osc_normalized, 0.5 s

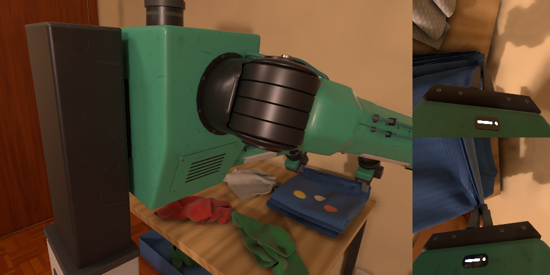R 823 -192 103, 41 3 -91, 91 8 41, 8. L 793 60 97, 70 6 -71, 71 6 70, 5. Base. Camera -256 -479 584, 63 71 -32, 75 -66 4

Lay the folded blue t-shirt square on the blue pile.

[0.087, 0.004, -0.077, 0.005, 0.058, 0.000, 0.91, 0.088, 0.009, -0.078, -0.009, 0.193, 0.014, 1.00, 0.000, 0.000, 0.000]
